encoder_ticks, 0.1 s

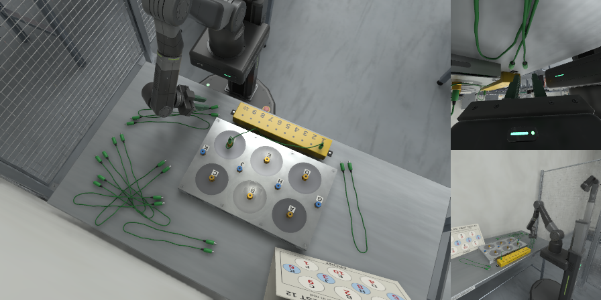R joints 3 52 98 33 74 21, 353 45 57, -53 56 -64, -72 -69 0, 25. Torso joints 489. Base. Camera 909 418 1195, -34 -17 -93, -44 90 0
2086,2637,3164,2424,2892,2284,25,489,0,0,2048

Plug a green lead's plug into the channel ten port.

2085,2638,3165,2426,2890,2284,25,489,0,0,2048
